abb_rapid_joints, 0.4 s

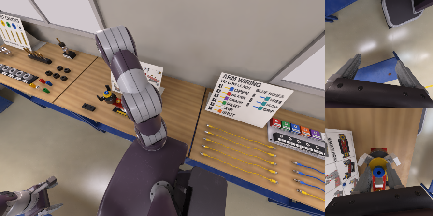R joints 41 8 40 110 0 22 -51, 285 -387 167, 0 0 -100, -17 99 0, 38. L joints 1 16 41 99 0 24 56, 398 195 146, 0 0 -100, -84 54 0, 89. Torso joints 817. Base. Head -69 61. Camera -35 -62 826, 17 -46 -87, -93 -36 0
T_ROB_R: MoveAbsJ [41.3,8.2,39.7,109.8,-0.1,22.3,-50.8], vmax, fine, tool0;
T_ROB_R: g_MoveTo 38.3;
T_ROB_L: MoveAbsJ [1.2,15.6,40.8,99.3,0.0,24.2,56.4], vmax, fine, tool0;
T_ROB_L: g_MoveTo 89.3;
Set_torso [817.4];
Set_base [0.0,0.0,0.0];
Set_head [-69.2,60.6];

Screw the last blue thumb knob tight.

T_ROB_R: MoveAbsJ [41.3,8.4,39.4,109.9,-0.3,22.4,-100.3], vmax, fine, tool0;
Set_base [-0.1,0.0,0.0];
